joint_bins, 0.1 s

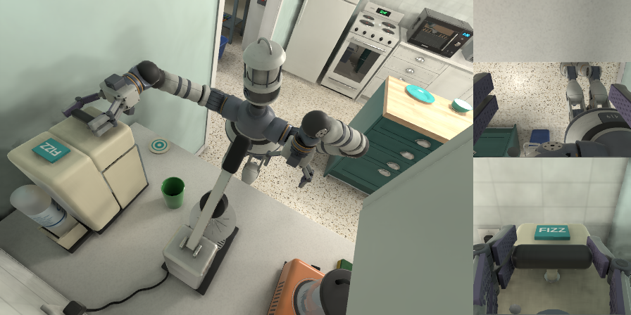R joints 141 50 101 89 -126 -59 45, 608 -281 363, 100 1 -9, 0 -100 0, 79. L joints 170 39 72 85 -46 -115 48, 340 221 218, 0 0 -100, 0 -100 0, 120. Torso joints 392. Camera 813 171 782, -61 -16 -78, -46 87 18

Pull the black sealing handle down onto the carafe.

128 128 128 128 128 128 128 146 128 128 128 128 128 128 128 255 128
